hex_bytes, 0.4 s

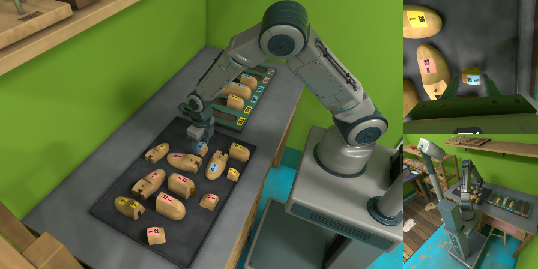R -5 769 708, 0 100 1, 56 0 83, 55. Base. Camera 802, 0 71 71, 100 0 0

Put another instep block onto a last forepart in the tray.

8017F98758027F8802802800800800
